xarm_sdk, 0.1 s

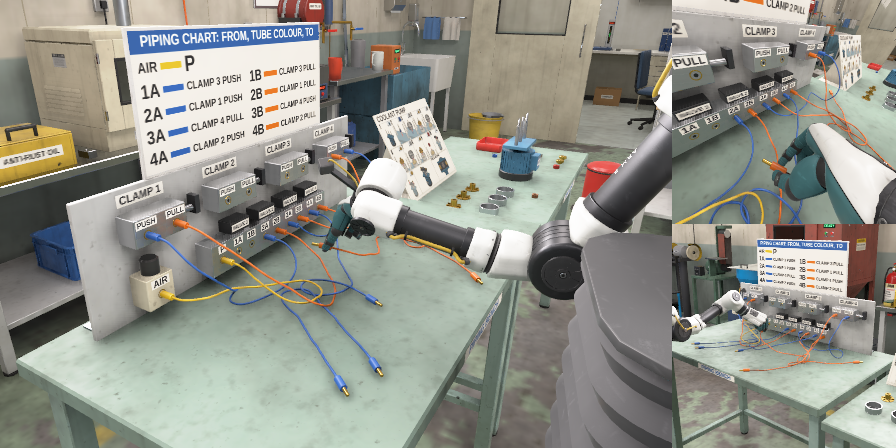R 580 -348 86, 46 11 -88, 22 -97 -1, 0, tips 17 36 124, 16 58 125, 7 45 63, -10 43 56, -22 42 51. Base. Camera 268 563 528, 29 -88 -38, -95 -31 1
arm.set_servo_cartesian([580.1, -348.4, 86.0, -179.6, -28.3, 12.7])
arm.set_gripper_position(2)
arm.move_thumb(16.9, 36.2, 123.6)
arm.move_index(15.8, 57.9, 125.0)
arm.move_middle(6.6, 44.9, 62.7)
arm.move_ring(-10.2, 43.0, 56.1)
arm.move_little(-21.7, 41.7, 51.0)
base.move(0.0, 0.0, 0.0)

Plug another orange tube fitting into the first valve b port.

arm.set_servo_cartesian([582.2, -347.9, 86.2, -180.1, -28.0, 11.5])
arm.set_gripper_position(0)
arm.move_thumb(18.7, 47.0, 119.9)
arm.move_index(17.4, 46.8, 121.0)
arm.move_middle(6.5, 45.1, 62.8)
arm.move_ring(-10.6, 42.5, 55.9)
arm.move_little(-21.3, 41.7, 50.9)
base.move(0.0, 0.2, 0.0)
